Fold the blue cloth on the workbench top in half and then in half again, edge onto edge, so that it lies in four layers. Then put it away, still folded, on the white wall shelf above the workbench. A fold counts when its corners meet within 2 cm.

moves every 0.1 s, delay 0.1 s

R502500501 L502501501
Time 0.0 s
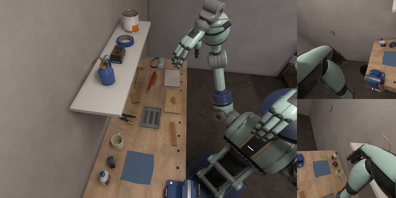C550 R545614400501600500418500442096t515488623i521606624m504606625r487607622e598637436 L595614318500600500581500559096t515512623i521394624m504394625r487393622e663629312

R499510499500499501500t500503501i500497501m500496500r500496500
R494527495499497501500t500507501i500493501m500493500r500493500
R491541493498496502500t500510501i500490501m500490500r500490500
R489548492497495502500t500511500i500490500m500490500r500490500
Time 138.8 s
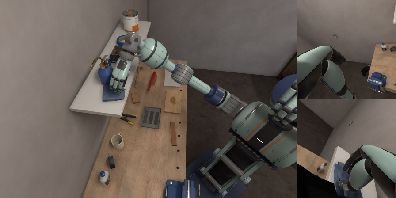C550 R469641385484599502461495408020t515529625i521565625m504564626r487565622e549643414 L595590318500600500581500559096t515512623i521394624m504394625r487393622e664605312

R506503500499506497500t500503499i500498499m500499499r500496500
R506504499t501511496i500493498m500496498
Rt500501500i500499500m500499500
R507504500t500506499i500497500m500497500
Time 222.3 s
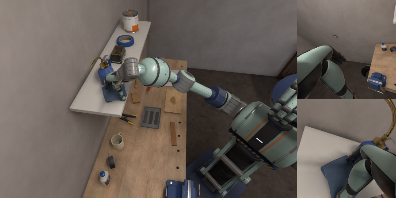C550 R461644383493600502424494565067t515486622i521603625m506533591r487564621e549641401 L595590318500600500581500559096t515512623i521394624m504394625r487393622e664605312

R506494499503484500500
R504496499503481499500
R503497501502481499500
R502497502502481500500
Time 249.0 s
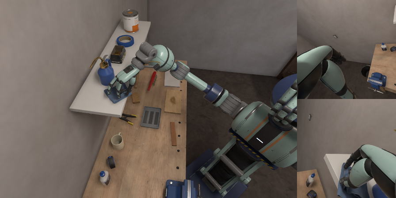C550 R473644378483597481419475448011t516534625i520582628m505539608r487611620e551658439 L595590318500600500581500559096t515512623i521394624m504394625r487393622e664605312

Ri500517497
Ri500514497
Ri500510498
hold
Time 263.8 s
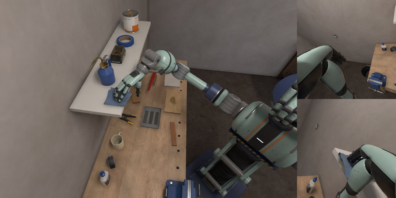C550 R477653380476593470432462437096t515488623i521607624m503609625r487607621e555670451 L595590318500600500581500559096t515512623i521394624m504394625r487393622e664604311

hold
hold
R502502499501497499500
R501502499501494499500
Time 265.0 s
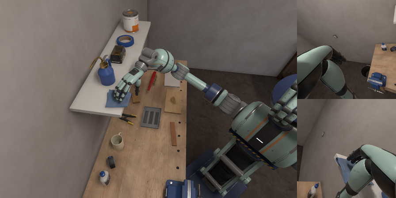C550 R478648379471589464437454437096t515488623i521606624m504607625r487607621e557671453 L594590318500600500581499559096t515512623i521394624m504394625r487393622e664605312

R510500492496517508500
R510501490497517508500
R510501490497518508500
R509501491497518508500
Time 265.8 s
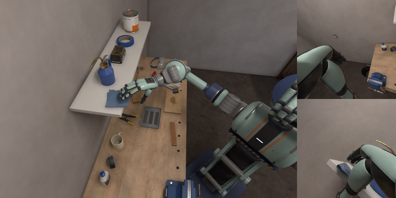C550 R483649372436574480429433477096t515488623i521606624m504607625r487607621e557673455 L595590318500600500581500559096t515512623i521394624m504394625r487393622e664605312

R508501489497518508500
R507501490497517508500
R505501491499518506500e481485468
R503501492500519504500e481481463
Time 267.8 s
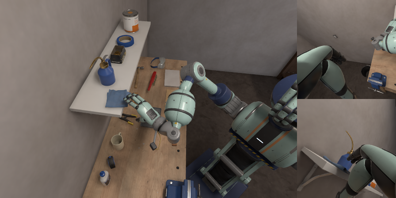C550 R483651360441557558462418542096t515488623i521606624m504607625r487607621e558629399 L595590317500600500581499559096t515512623i521394624m504394625r487393622e664604312

hold
R501500502
hold
R501500500
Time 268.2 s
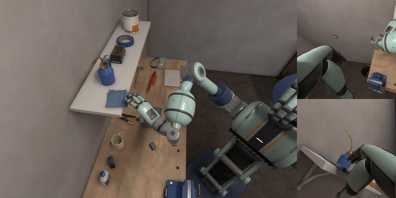C550 R483651361441557558462418542096t515488623i521606624m504607625r487607621e557629399 L595590318500600500581500559096t515512623i521394624m504394625r487393622e664604312

hold
hold
hold
hold
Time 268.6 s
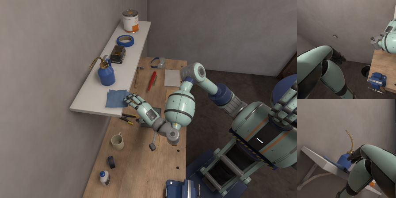C550 R482651361441557558462418542096t515488623i521606624m504607625r487607621e557629399 L595590318500600500581499559096t515512623i521394624m504394625r487393622e664604312

hold
Rt499515502i501499501
Rt498525503i501497501
R501500501t498537503i500498501
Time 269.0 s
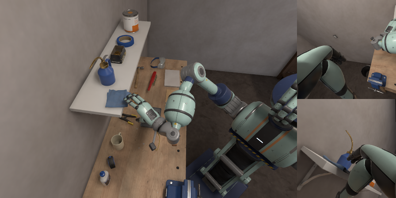C550 R482651361441557558462418542094t515496625i522605625m504607625r487607621e557629399 L595590318500600500581500559096t515512623i521394624m504394625r487393622e664604312

Rt500533500i500501500
Rt502525498
hold
hold
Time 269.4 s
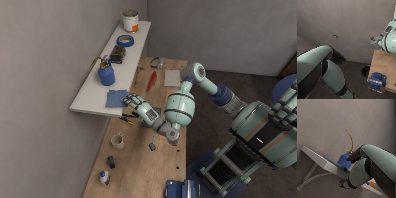C550 R482652361441557558462418542056t515534625i522603625m504607625r487607621e557629399 L595590318500600500581500559096t515512623i521394624m504394625r487393622e664604312

hold
hold
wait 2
R502498502
hold
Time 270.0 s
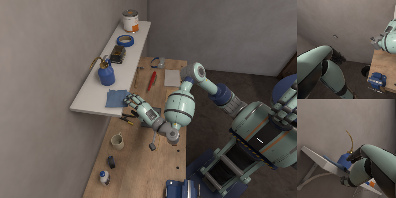C550 R482651361441557558462418542053t516537624i522603625m504607625r487607621e557629399 L595590318500600500581500559096t515512623i521394624m504394625r487393622e664604312

R502499502
hold
hold
R498496506501493501500
R495494511502485502500
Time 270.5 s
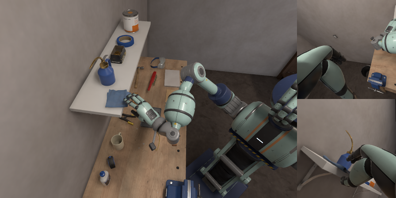C550 R482651361439556556461417540053t516537624i522603625m504607625r487607621e558629401 L595590318500600500581499559096t515512623i521394624m504394625r487393622e664604312

R493498517503481503500
R492504520503481504500e491517536
R492509520502482504500e487526538
R494511517502483504500e487530535
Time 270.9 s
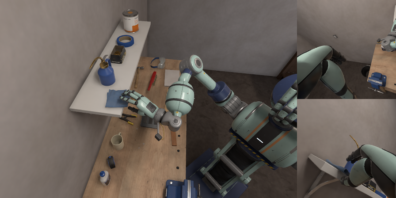C550 R478652367424551540456414526053t516537624i522603625m504607625r487607621e557634421 L595590318500600500581500559096t515512623i521394624m504394625r487393622e664604312

R497508509501489503500
hold
hold
R503498500
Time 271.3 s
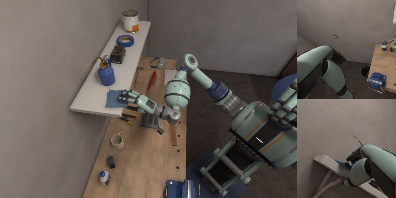C550 R476654369419549532456413520053t516537624i522603625m504607625r487607621e556639428 L594590318501600500581499559096t515512623i521394624m504394625r487393622e664604312

hold
hold
R501499503
R501499503
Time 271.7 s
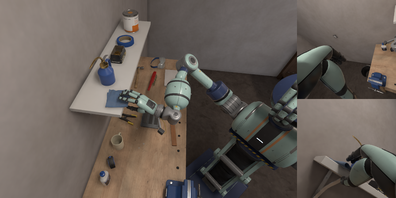C550 R476654369419549532456413521053t515537624i522603625m504607625r487607621e556639428 L595590318500600500581500559096t515512623i521394624m504394625r487393622e664604312

hold
hold
hold
hold
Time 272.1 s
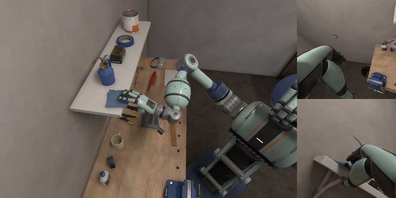C550 R476654369419549532456413520053t516537624i522603625m504607625r487607621e556639429 L595590318500600500581500559096t515512623i521394624m504394625r487393622e664604312

R503507501e489508488
R504514500e485515489
R503514501e486516490
R502509501e489511490
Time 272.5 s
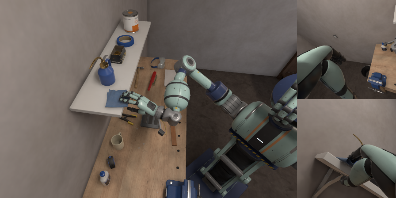C550 R477658369419549532456413521053t516537624i522603625m504607625r487607621e554643429 L595590318500600500581500559096t515512623i521394624m504394625r487393622e664605312

R502504502e490509489
R502501501e490508489
R504501500e491507489
R506500500e492506488
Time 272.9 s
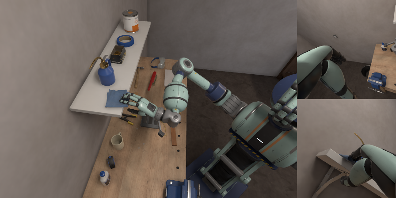C550 R477660369419549532456413521053t516537624i522604625m504607625r487607621e552647430 L595590318500600500581500559096t515512623i521394624m504394625r487393622e664604312

R506500499e492505488
R506500499e492505488
hold
R503498501
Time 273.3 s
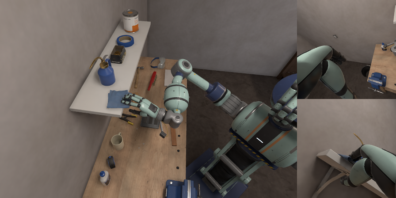C550 R479660368419549532456413520053t516537624i522604625m504607625r487607621e551649430 L595590318500600500581499559096t515512623i521394624m504394625r487393622e664604311

R501494502501500502500
R501489502502499504500e494505491
R500487502506495506500e494513500
R499488503509490508500e494522510
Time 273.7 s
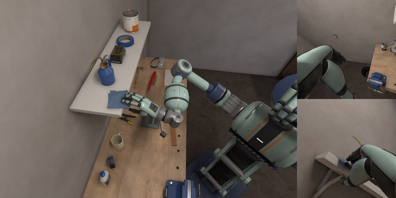C550 R479656368416543532460410516053t516537624i522603625m504607625r487607621e550651432 L595590318500600500581500559096t515512623i521394624m504394625r487393622e664605312

R499492504512488508500e495526515
R501495504514488508500e496528515
R502499503515489507500e499524514
R502500502515489507500e501523515
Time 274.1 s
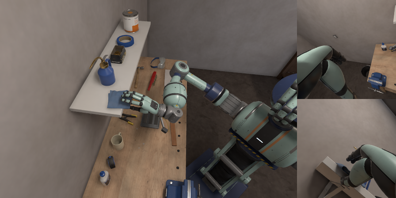C550 R478654368407529524468405492053t516537624i522603625m504606625r487607621e551663442 L595590318500600500581500559096t515512623i521394624m504394625r487393622e664604312

R502499502515489507500
R502499502515489507500
R501499503515489507500
R501500503515489507500e505517511
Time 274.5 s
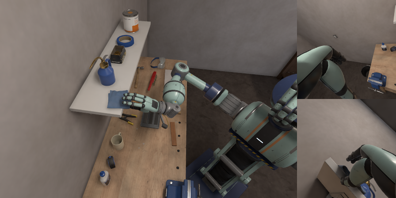C550 R478653368402515514481408467053t516537624i522603625m504606625r487607621e556671452 L595590318500600500581499559096t515512623i521394624m504394625r487393622e664605312

R502500503515489507500
R502500503515490506500
R501498503515489506500
R501499503514490506500
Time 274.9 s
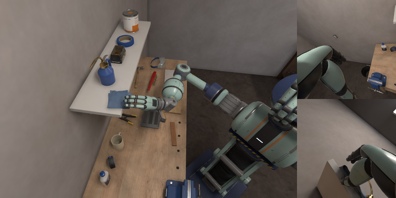C550 R478653368400505501495416446053t516537624i522603625m504606625r487607621e561680460 L595590318500600500581500559096t515512623i521394624m504394625r487393622e664605312

R501499503508493504500
hold
hold
R502499500500500500500
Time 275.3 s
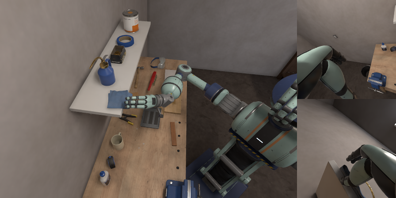C550 R477653369400501495502420440053t516537624i522603625m504606625r487607621e563683462 L595590318500600500581500559096t515512623i521394624m504394625r487393622e664605312

hold
R501496501
R499493502
R499490501
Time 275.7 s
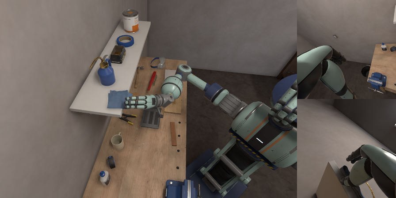C550 R477652368400501495502420439053t516537624i522603625m504606625r487607621e563682462 L595590318500600500581500559096t515512623i521394624m504394625r487393622e664605312

R501491500
R502493501
hold
R502497502
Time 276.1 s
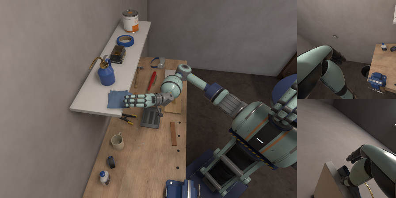C550 R477650368400501495502420439053t516537624i522603625m504606625r487607621e562682461 L595590318500600500581500559096t515512623i521394624m504394625r487393622e664605312

hold
hold
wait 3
R501499501
R502499500
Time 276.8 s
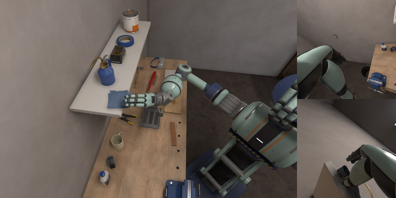C550 R477649368400501495502420439053t516537624i522603625m504606625r487607621e562681461 L595590318500600500581500559096t515512623i521394624m504394625r487393622e664605312

hold
R502498501
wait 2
Ri500503499
Ri500491502
Ri500490503
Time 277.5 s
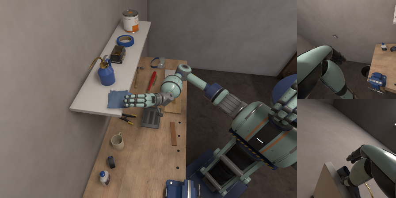C550 R477649368400501495502420439052t516537624i522602625m504606625r487607621e562681461 L595590318500600500581500559096t515512623i521394624m504394625r487393622e664605312

Ri500489503
Ri500492501
Ri500497500
Ri500503499
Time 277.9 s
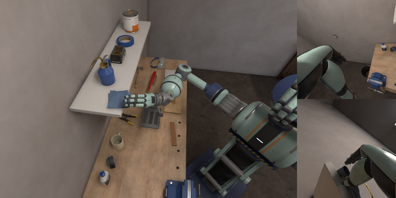C550 R477649368400501495502420439045t516537624i521587629m504606625r487607621e562681461 L595590318500600500581500559096t515512623i521394624m504394625r487393622e664605312

hold
Ri501507499
Ri501507499
Ri500504499
hold
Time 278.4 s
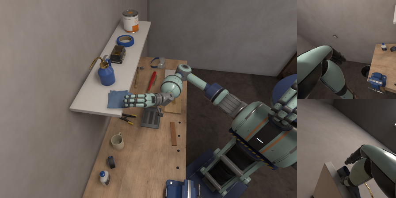C550 R477649368400501495502420439048t516537624i522594628m504606625r487607621e562681461 L595590318500600500581500559096t515512623i521394624m504394625r487393622e664605312

Ri499507498
Ri500495500
Ri500484502
Ri500483502
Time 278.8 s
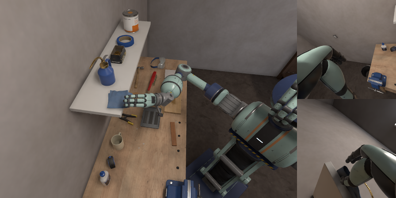C550 R477649368400501495502420439047t516537624i521592627m504606625r487607621e562681461 L595590318500600500581500559096t515512623i521394624m504394625r487393622e664605312

Ri500487500
Ri500494500
Ri500496499
Ri500496499
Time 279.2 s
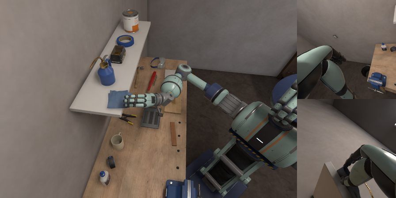C550 R477649368400501495502420439038t516537624i521573628m504606625r487607621e562681461 L595590318500600500581500559096t515512623i521394624m504394625r487393622e664605312

hold
Ri500496499
Ri500496498
Ri500496498
Ri500497499
hold
Ri500493500
Ri500493500
Ri500493500
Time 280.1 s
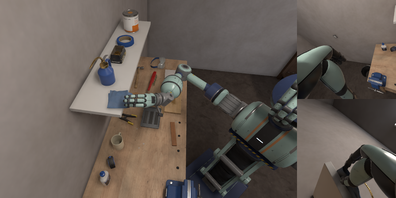C550 R477649368400501495502420439033t516537624i521564626m504606625r487607621e562681461 L595590318500600500581500559096t515512623i521394624m504394625r487393622e664605312

Ri500494500
hold
hold
hold
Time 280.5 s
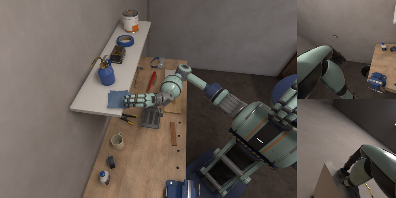C550 R477649368400501495502420439030t516537624i521557626m504606625r487607621e562681461 L595590318500600500581500559096t515512623i521394624m504394625r487393622e664605312

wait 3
Rt510498501i500498500
hold
Rt507499500
hold
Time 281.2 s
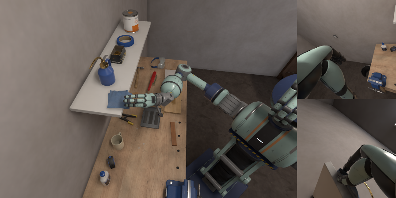C550 R477649368400501495502420439030t525535625i521555626m504606625r487607621e562681461 L595590318500600500581500559096t515512623i521394624m504394625r487393622e664605312

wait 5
Ri499495497
hold
Ri500495497
Ri500494497
Ri500494496
hold
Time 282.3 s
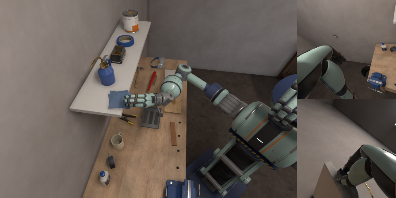C550 R477649368400501495502420439029t525534625i521549622m504606625r487607621e562681461 L595590318500600500581500559096t515512623i521394624m504394625r487393622e664605312

Ri499495496
Ri499494496
Ri499494496
Ri500494496
hold
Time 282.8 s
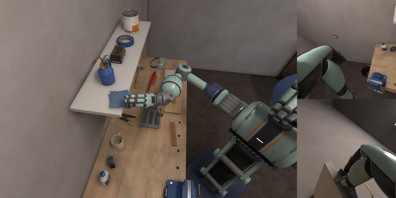C550 R477649368400501495502420439029t525532625i520546619m504606625r487607621e562681461 L595590318500600500581500559096t515512623i521394624m504394625r487393622e664605312

hold
Rt494504499i500500501
Rt490505499i500509505
hold
Ri500508504
Ri501506503
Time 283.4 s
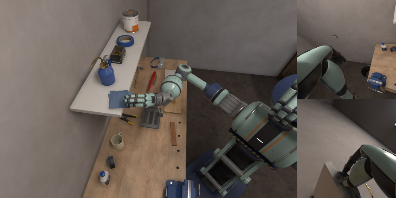C550 R477649368400501495502420439029t516535625i520553623m504606625r487607621e562681461 L595590318500600500581500559096t515512623i521394624m504394625r487393622e664605312

hold
hold
hold
hold
Rt502516495
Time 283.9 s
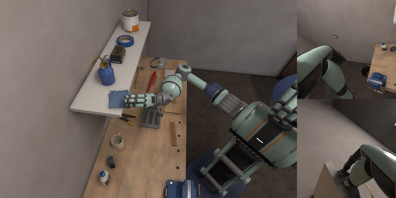C550 R477649368400501495502420439031t516536625i521558626m504606625r487607621e562681461 L595590318500600500581500559096t515512623i521394624m504394625r487393622e664605312

hold
hold
hold
Ri499497499
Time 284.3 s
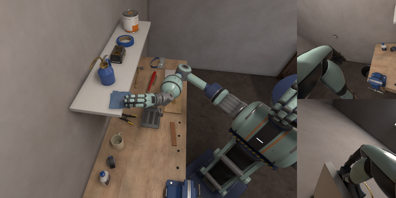C550 R477649368400501495502420439022t516547622i522562626m504606625r487607621e562681461 L595590318500600500581500559096t515512623i521394624m504394625r487393622e664605312

hold
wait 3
R501497502493499501500
R500496502486497502500
R499495502482496502500
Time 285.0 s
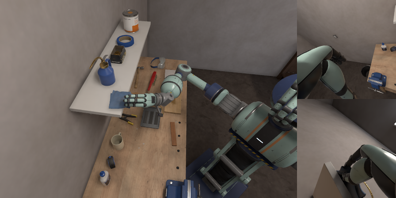C550 R477649368400500494503417445022t516548621i521562626m504606625r487607621e562681461 L595590318500600500581500559096t515512623i521394624m504394625r487393622e664605312

R499495502482495503500
R500495502482495503500
R500495502482496503500
R500495502482496503500
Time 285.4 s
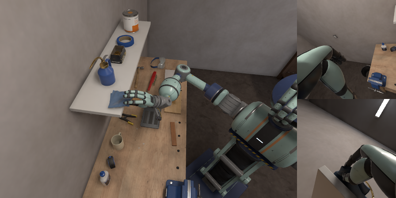C550 R476647368401493488510406468021t516548621i521562626m504606625r487607621e559680458 L595590318500600500581500559096t515512623i521394624m504394625r487393622e664605312

R500495502482496503500
R499495502483496502500
R499494502482496502500
R498493503482497499500
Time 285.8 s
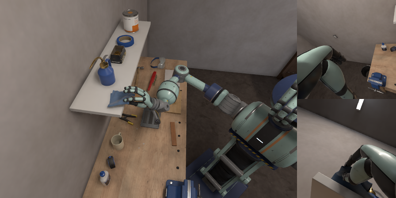C550 R475645368402486485515401494021t516548621i521562626m504606625r487607621e556679454 L595590318500600500581500559096t515512623i521394624m504394625r487393622e664605312

R498491503482497497500
R497489504483498494500e487486480
R498489504484498492500t502505498
R498487505484498491500
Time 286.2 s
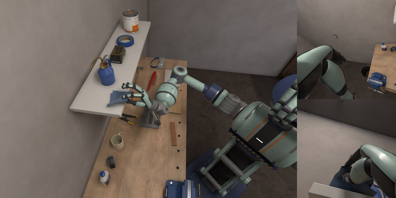C550 R473642370402488485509402519021t516548621i521562626m504606625r487607621e553675450 L595590318500600500581499559096t515512623i521394624m504394625r487393622e664604312

R498489505484497491500
R497488505484497492500
R497489505485498492500
R498493503490499495500
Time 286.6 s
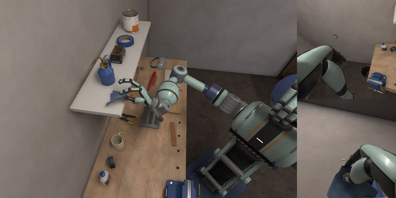C550 R472637371402495483497409542021t516548621i521562626m504606625r487607621e551673447 L595590318500600500581500559096t515512623i521394624m504394625r487393622e664604312

R500497502
hold
hold
hold
R500492503494499496500
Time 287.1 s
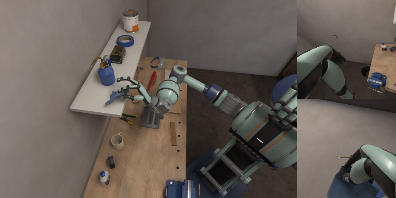C550 R471636371402497483494412547021t516548621i521562626m504606625r487607621e551672446 L595590318500600500581500559096t515512623i521394624m504394625r487393622e664604312

R497486505488498491500e493487484
R496481506486498488500e494483484
R496480507487499487500
R495479508488499486500
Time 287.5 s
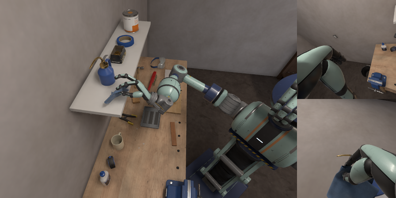C550 R469632373402507480482422560021t516548621i521562626m504606625r487607621e551668444 L595590318500600500581500559096t515512623i521394624m504394625r487393622e664605312

R495480507488499486500
R495477508488498485500
R496476507489498485500
R496473507490498485500
